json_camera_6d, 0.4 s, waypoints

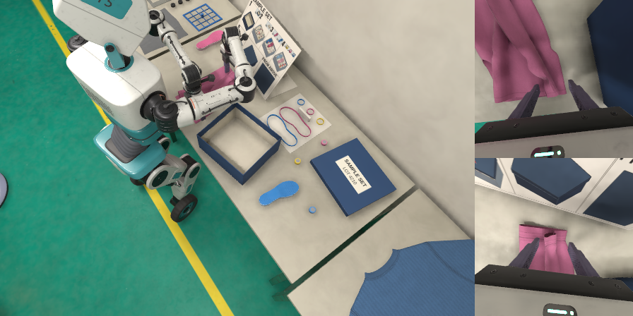R -27 -417 1507, -1 43 90, 58 74 -35, 75. L -186 -220 1411, -1 43 90, 58 74 -35, 75. Base. Camera 1214, 1 -43 -90
{"right": {"position": [-0.027, -0.417, 1.507], "rotation": [0.815, -0.517, 0.261, 0.579, 0.738, -0.348], "gripper": 0.075}, "left": {"position": [-0.186, -0.220, 1.411], "rotation": [0.814, -0.518, 0.261, 0.580, 0.738, -0.346], "gripper": 0.075}, "base": [0.000, 0.000, 0.000]}

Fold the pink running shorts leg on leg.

{"right": {"position": [-0.026, -0.419, 1.499], "rotation": [0.816, -0.516, 0.263, 0.578, 0.738, -0.348], "gripper": 0.075}, "left": {"position": [-0.184, -0.221, 1.405], "rotation": [0.814, -0.519, 0.261, 0.581, 0.737, -0.345], "gripper": 0.075}, "base": [0.000, 0.000, 0.000]}
